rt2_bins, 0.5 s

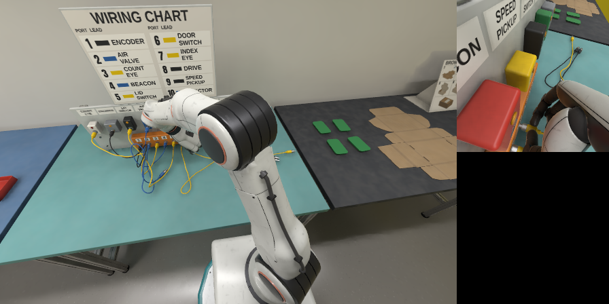R 625 260 888, 36 26 -90, -7 -95 -30, 0, tips 24 51 154, 27 80 156, 9 64 89, -14 61 80, -31 60 72. Base. Head -8 49. Camera 18 147 1495, 65 -9 -75, -14 -99 0

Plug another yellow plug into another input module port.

0 130 128 128 128 128 128 254 129 131 126 128 125 126 128 128 128 128 128 128 128 128 128 128 128 128 128 128
